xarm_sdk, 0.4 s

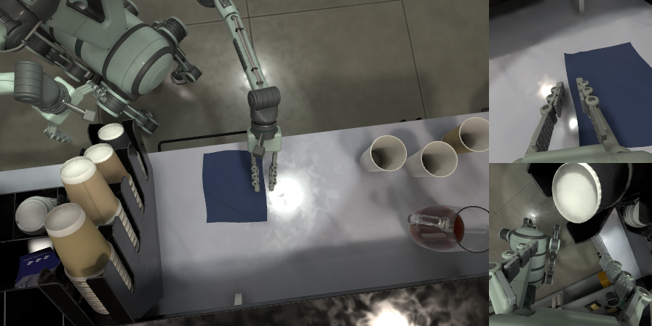R 399 -268 892, 0 0 -100, 0 -100 0, 116. L 843 -114 782, 49 -58 -65, -77 -64 0, 26. Camera 860 -222 1786, -9 12 -99, 79 61 0
right.set_servo_cartesian([399.1, -268.3, 892.3, -180.0, -0.1, 0.0])
right.set_gripper_position(850)
left.set_servo_cartesian([842.7, -113.6, 782.2, -179.8, -49.4, -50.1])
left.set_gripper_position(190)

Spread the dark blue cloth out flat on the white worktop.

right.set_servo_cartesian([399.6, -268.4, 892.0, -180.0, 0.0, 0.0])
left.set_servo_cartesian([842.8, -113.8, 778.3, -179.7, -49.1, -50.2])
left.set_gripper_position(5)
